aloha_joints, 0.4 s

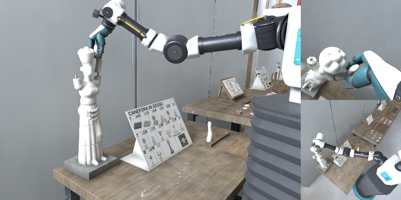R joints 66 49 52 3 -90 24, 454 -727 531, -1 -1 -100, 44 -90 0, 13, tips 15 33 124, 24 60 125, 6 63 125, -10 43 56, -22 42 51. Torso joints 456. Base. Camera 830 370 585, -50 -84 -22, -86 51 1
[1.160, 0.851, 0.902, 0.055, -1.578, 0.417, 0.14, 0.015, 0.033, 0.124, 0.024, 0.060, 0.125, 0.006, 0.063, 0.125, -0.010, 0.043, 0.056, -0.022, 0.042, 0.051, 0.456, 0.000, 0.000, 0.000]

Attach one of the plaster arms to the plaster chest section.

[1.115, 0.855, 0.929, 0.078, -1.575, 0.440, 0.00, 0.016, 0.051, 0.118, 0.022, 0.052, 0.122, 0.006, 0.052, 0.121, -0.010, 0.043, 0.056, -0.021, 0.042, 0.051, 0.456, 0.000, 0.000, 0.000]
